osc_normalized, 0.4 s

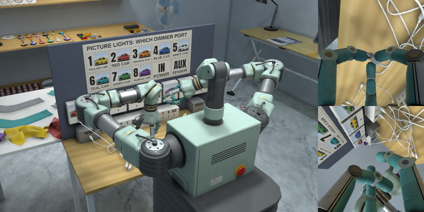R 486 -108 246, 54 69 -48, -84 38 -40, 28, tips 0 28 103, 16 10 147, -17 10 146. L 405 33 112, 3 4 -100, 72 69 5, 15, tips 0 16 132, 13 -7 132, -13 -7 133. Base. Camera -667 623 924, 76 -45 -47, -51 -86 0

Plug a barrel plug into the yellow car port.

[0.013, 0.083, -0.032, 0.014, -0.001, 0.054, 0.60, 0.000, 0.000, 0.000, 0.000, 0.000, 0.000, 0.000, 0.000, 0.000, 0.116, 0.074, 0.078, 0.056, -0.072, -0.369, 1.00, 0.000, 0.000, 0.000, -0.010, 0.000, -0.004, 0.009, 0.005, -0.007, 0.000, 0.000, 0.000]
